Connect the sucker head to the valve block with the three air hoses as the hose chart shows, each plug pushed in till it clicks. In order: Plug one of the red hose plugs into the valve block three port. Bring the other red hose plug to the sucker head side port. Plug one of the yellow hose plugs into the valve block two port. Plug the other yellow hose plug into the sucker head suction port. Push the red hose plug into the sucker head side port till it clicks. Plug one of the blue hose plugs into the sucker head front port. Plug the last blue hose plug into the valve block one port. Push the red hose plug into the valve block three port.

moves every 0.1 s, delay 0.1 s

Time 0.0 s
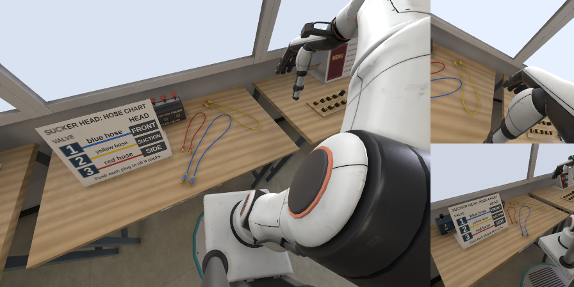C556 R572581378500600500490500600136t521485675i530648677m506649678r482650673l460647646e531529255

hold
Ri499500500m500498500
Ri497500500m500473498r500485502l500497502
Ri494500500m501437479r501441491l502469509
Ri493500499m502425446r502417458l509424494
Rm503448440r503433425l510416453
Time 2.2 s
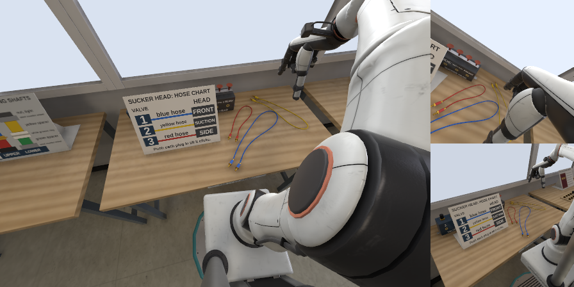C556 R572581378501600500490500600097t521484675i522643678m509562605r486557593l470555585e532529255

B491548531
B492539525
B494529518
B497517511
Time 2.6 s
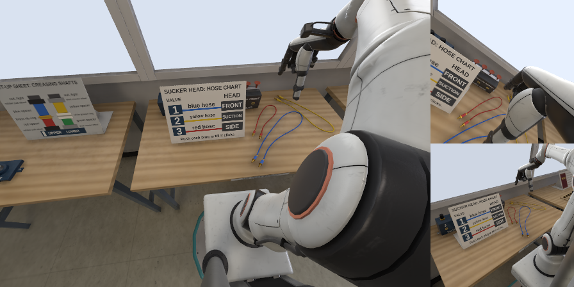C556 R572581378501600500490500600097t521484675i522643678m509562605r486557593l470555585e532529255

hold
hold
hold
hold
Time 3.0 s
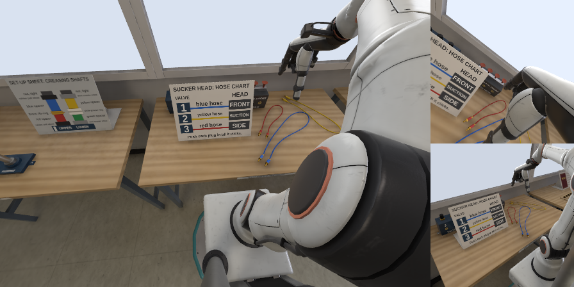C556 R572581378501600500490500600097t521484675i522643678m509562605r486557593l470555585e531529255

R502509501500498500500t500501500i500501500
R505521504499495501500t500506501i500495500
R508533506498492502500t500511501i500490500
R510539507498491502500t500515501i500488500
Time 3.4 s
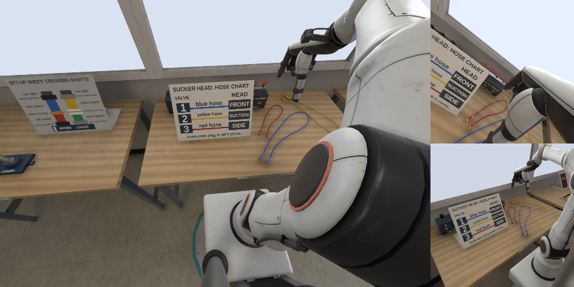C556 R573585379500600499487501599093t522487676i522642678m509562605r486557593l470555585e532528257

R511546507498490502500t500513501i500489500
R511550507499488502500t500512500i500488500
R511553506499488502500t500511500i500489500
R511552505500489502500t500510500i500489500
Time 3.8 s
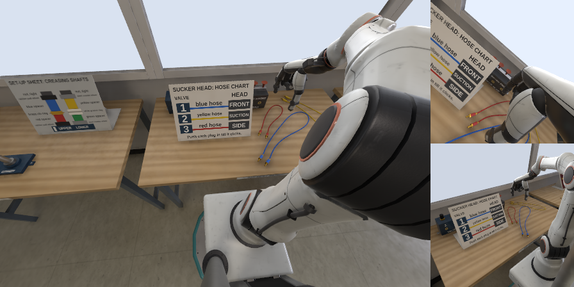C556 R577605381497600496471503596068t522504677i522625678m509562605r486557593l470555585e538528267

R511552504500489501500t500510500i500489493
R510553503500489501500t500509498i500488487
R509553503501489502500t500509494i502489480
R509552502501490502500t500509489i502490486
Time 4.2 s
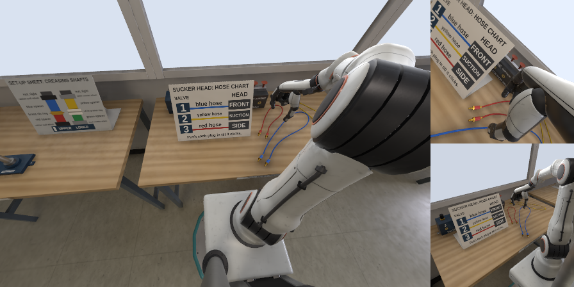C556 R582628383496600494454504589045t522518676i522608670m509562605r486557593l470555585e548530280

R508548502501491501500t501509484i502490493
R506540501502492501500t500504491i501492499
R505532500502494500500t501506490
R503523499501495500500t502510494
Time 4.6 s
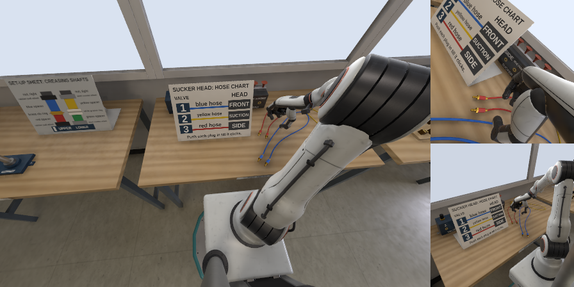C556 R585649385494600494442501581027t523529661i524594657m509562605r486557593l470555585e558534293

R501511499t502510495i500499500
Rt499497502i500498499
Rt499499499i500496499m500500498r500501499l501500498
Rt501504499i500499500m500500501r500500501l501500500
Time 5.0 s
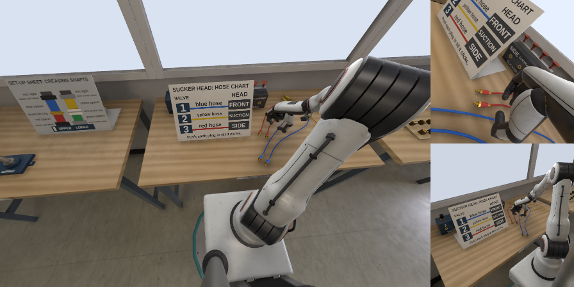C556 R586656385494600495438500578018t524538656i525592657m509562605r486557593l470555585e561537296

Rt501505498i500498500m500501500r500501500l500500499
Rt501503500i500501500m500500501r500500501l500500501
R499499499t500501500
Rt500501500m500500501
R499499499
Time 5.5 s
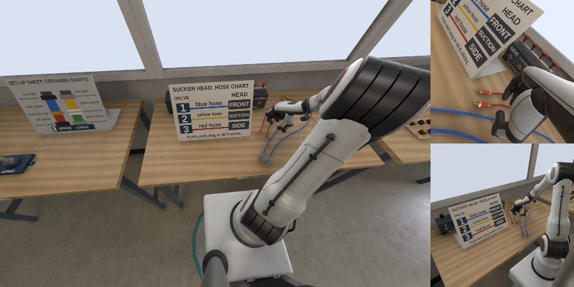C556 R586655384494600495438500579014t524541655i525591656m509562605r486557594l470555585e561536296

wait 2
R492501497503502497500
R485504494505503494500
R482510493507505490500
R485518493508506489500
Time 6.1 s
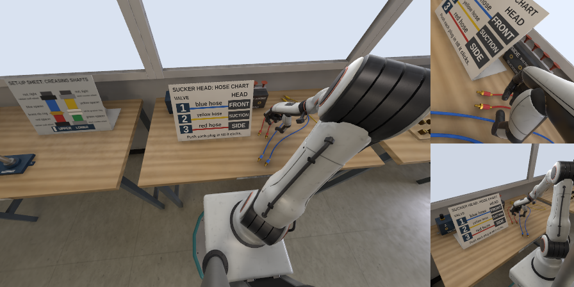C556 R583656384498600498440500580014t524541655i525592656m509562605r486557594l470555585e557534293

R490520494505504493500
R496518497
R499517499
R499515499
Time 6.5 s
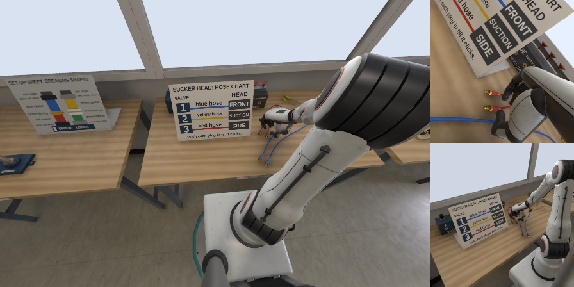C556 R579664382508600505445501583014t524541655i525592656m509562605r486557594l470555585e553532289

R500510499
R500506499501499500500
R499503499501495500500
R497501499500491500500
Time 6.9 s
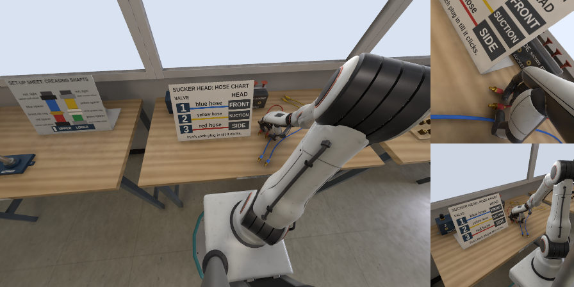C556 R579669382508600505444500583014t524541655i525592656m509562605r486557594l470555585e555534292

R497501499500490500500
R497501499500490500500t500501500i499501500
R498502500500494500500
R499504500
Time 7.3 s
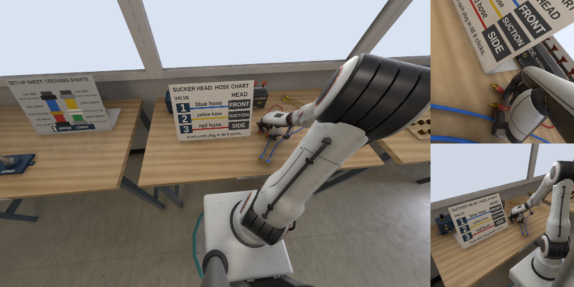C556 R578670382508599507433500575015t524540655i525592656m509562605r486557594l470555585e556534294

hold
Rt500502500
Ri500500501
hold
Rt500501500i500498501
R501504500500499500500i500496501
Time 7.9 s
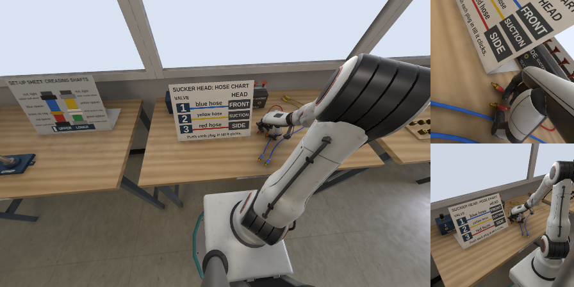C556 R578670382508599507432500574015t525540654i525592656m509562606r486557594l470555585e557535295

R502504501t499500500
R502504501500498500500t499500500i500496500
Ri500496500
Ri500496501
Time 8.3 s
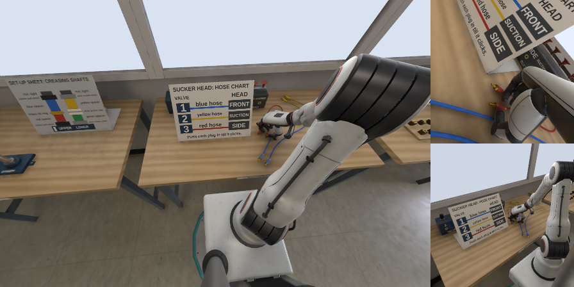C556 R578670383507600507431500573013t525540654i525588656m509562605r486557594l470555585e557535295

Ri500496501
R501504499i500496501
R501504499i500496501
R501500499i500496501
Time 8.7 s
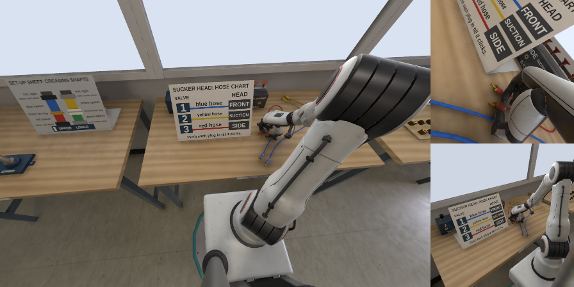C556 R578670383507599507431500573011t525541654i525584656m509562605r486557594l470555585e557535295

R501497499i500496501
R501493499i501495500
R500489499i501494499
R500486499i501494499
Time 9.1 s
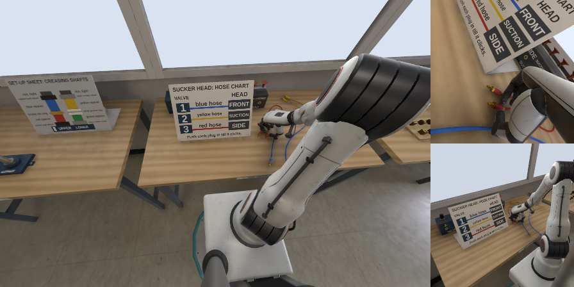C556 R579668382507599507431500572009t524540654i526579657m509562605r486557594l470555585e557535294

R500485500i500495500
R500483500i500495500
R499482500t501505500i500499500
R499488499t501510498i501496497m500500499r500500498l501500498
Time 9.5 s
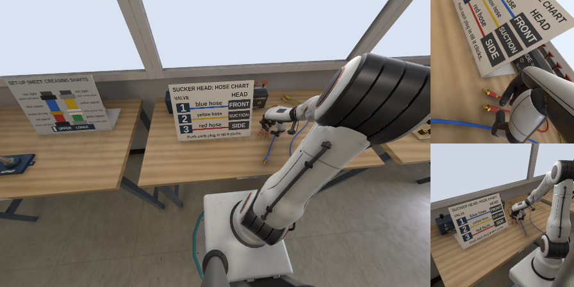C556 R579661382508599507431500572005t524541654i527573657m509562605r486557594l470555585e555533291

R500496499t500506500i500501500m500501500r501500500l501500500
Rt500507501m500500501r500500501
Rt500505501m500500501r500500501l500500501
Rt500506500
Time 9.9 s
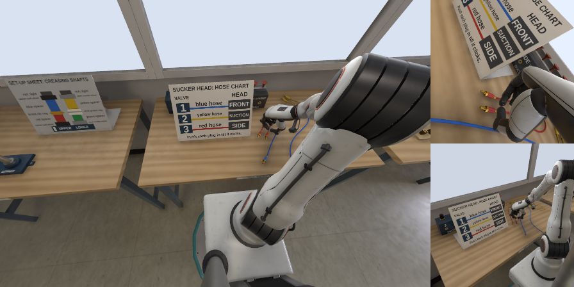C556 R579659382507599507431500572000t525550655i527574657m509562606r486557594l470555585e554533290

Rt500506500
Rt500505500
Rt500505500
Rt500504498i501495498m500500499r500500499l500500499
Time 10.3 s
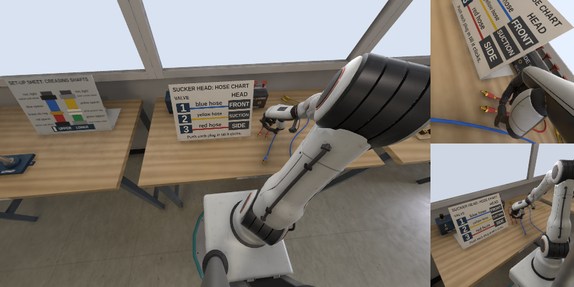C556 R579659382507599507431500572000t525556655i527575657m509562606r486557594l470555585e554533290

Rt501510494i502489493m500500496r500500496l501501497
Rt502516491i503484490m500499495r500500496l501501496
Rt502516491i503484490m500500495r500500496l501501496
Rm500500495r500500496l501501496
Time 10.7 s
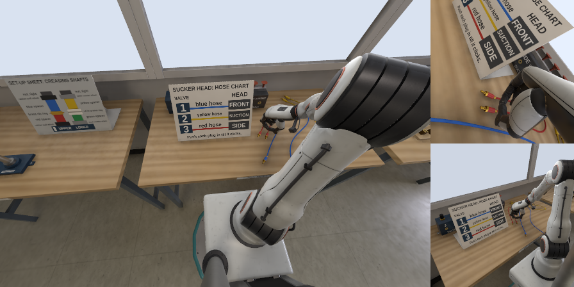C556 R579659382507599507431500572000t524558654i527573657m509561601r486557590l470556581e554533290

Rm500500496r500500496l501501497
Rm500500496r500501496l500501497
Rm500500496r500501496l500501497
Rm500500496r500501496l500501497
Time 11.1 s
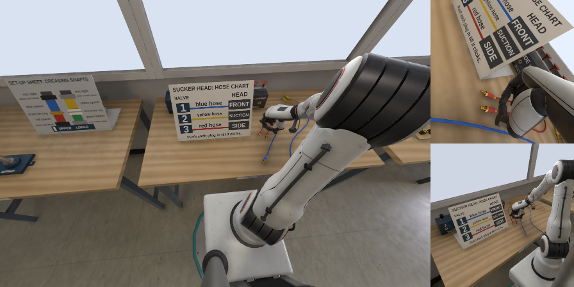C556 R579659382507599507431500572000t524558654i528573656m509562596r486557585l470558577e554533290

Rm500500496r499501496l500501497
Rm500501496r499501497l500501497
Rr499502498
Rm500502498
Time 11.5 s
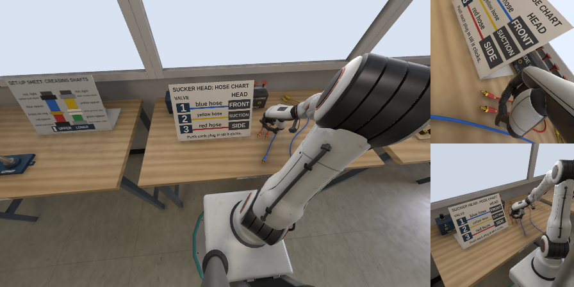C556 R579659382507599507431500572000t524558654i528573656m509562590r486559580l469559573e554533290

Rr500502499
Rr500502499
hold
hold
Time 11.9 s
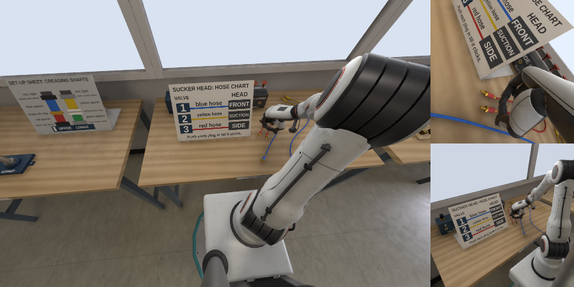C556 R579659382507599507431500572000t524558654i528573656m509564589r486561579l469559572e554533290

hold
hold
hold
hold
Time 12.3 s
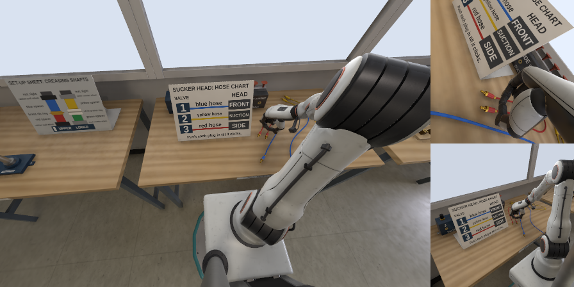C556 R579659382507599507431500572000t524558654i528573656m509564589r486561579l469559572e554533290

hold
hold
hold
hold
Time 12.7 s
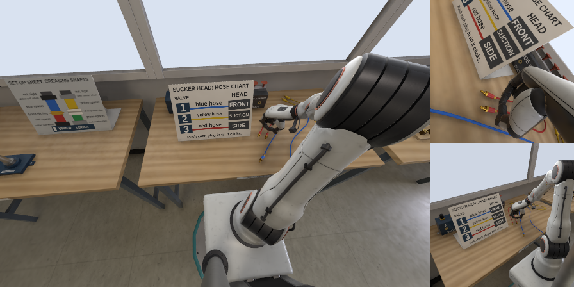C556 R579659382507599507431500572000t524558654i528573656m509564589r486561579l469559572e554533290

hold
hold
hold
hold
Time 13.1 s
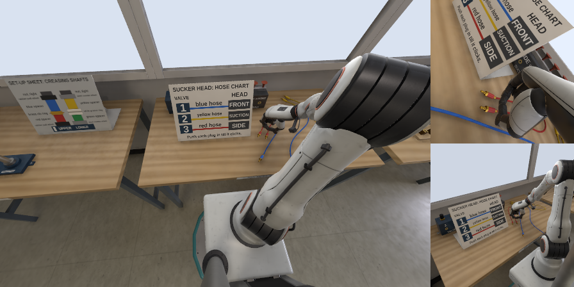C556 R579659382507599507431500572000t524558654i528573656m509564589r486561579l469559572e554533290

hold
hold
hold
hold
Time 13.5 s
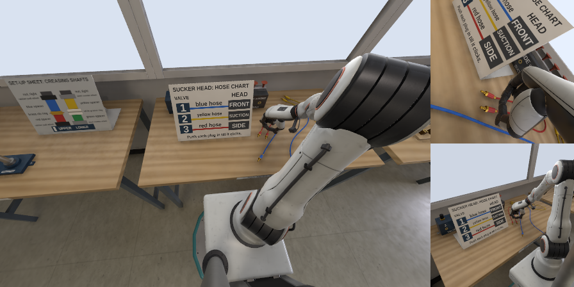C556 R579659382507599507431500572000t524558654i528573656m509564589r486561579l469559572e554533290

hold
hold
hold
hold
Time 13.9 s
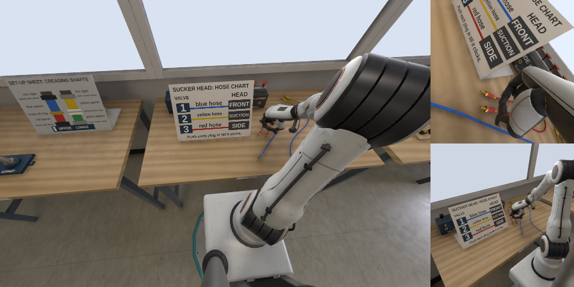C556 R579659382507599507431500572000t524558654i528573656m509564589r486561579l469559572e554533290

hold
hold
hold
hold
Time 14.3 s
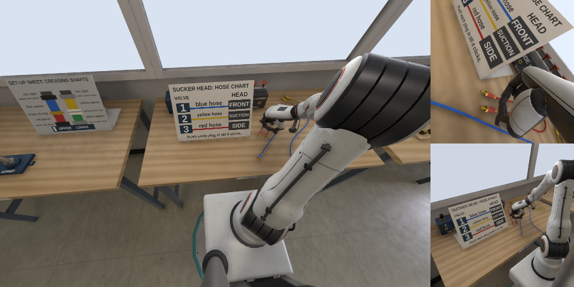C556 R579659382507599507431500572000t524558654i528573656m509564589r486561579l469559572e554533290

hold
hold
hold
hold
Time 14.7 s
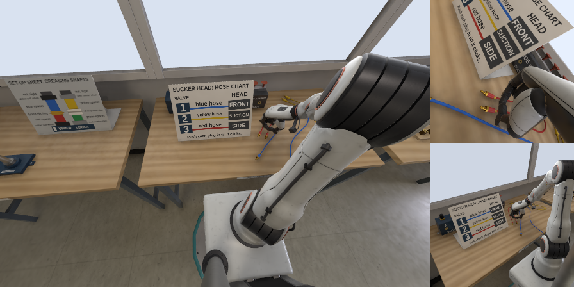C556 R579659382507599507431500572000t524558654i528573656m509564589r486561579l469559572e554533290

hold
hold
hold
hold
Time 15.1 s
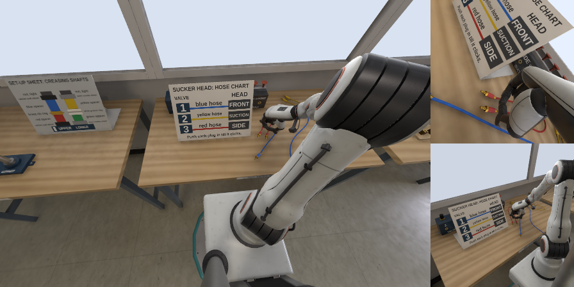C556 R579659382507599507431500572000t524558654i528573656m509564589r486561579l469559572e554533290

hold
hold
hold
hold
